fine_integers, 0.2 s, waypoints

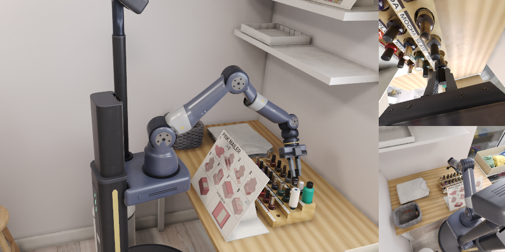R 584 -258 155, -8 -53 -85, 99 -14 0, 19. Base. Camera -482 -1271 1034, 42 80 -44, 89 -45 4
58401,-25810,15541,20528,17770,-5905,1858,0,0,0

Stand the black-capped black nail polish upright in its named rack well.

58504,-25806,15059,20526,17765,-5904,1377,7,3,0
